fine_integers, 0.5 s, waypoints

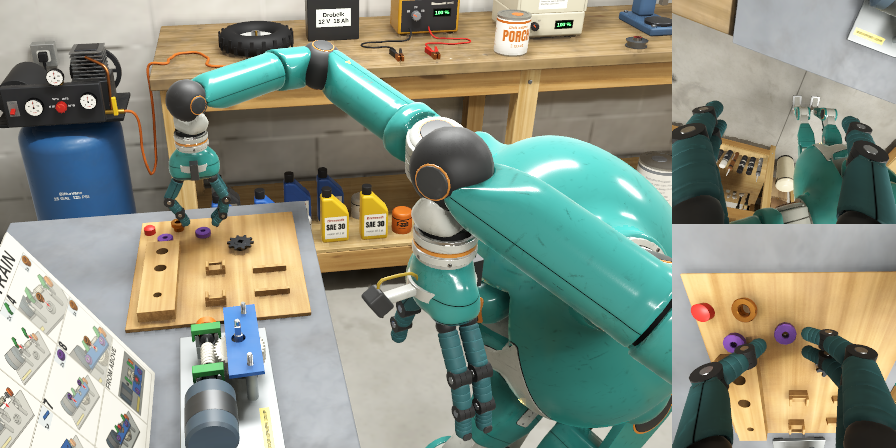R 464 -452 52, 0 0 -100, -97 23 0, 39, tips 0 -28 145, 12 27 147, -12 28 146. L 394 266 228, 0 0 -100, 0 -100 0, 126, tips 0 75 145, 12 -74 147, -12 -74 147. Base. Camera 716 741 742, -35 -79 -51, -91 41 -1
46409,-45162,5175,-19453,24665,-18,3854,0,-2835,14526,1151,2702,14668,-1151,2756,14618,39430,26631,22798,31413,15,9,12610,0,7514,14545,1152,-7406,14654,-1151,-7406,14654,0,0,0

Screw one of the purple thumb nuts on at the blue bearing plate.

46372,-45314,2720,-19450,24664,-19,3896,0,-2869,14477,1152,2737,14621,-1152,2792,14625,39429,26630,22797,31413,14,9,12610,0,7514,14545,1152,-7407,14654,-1152,-7407,14654,-3,2,0
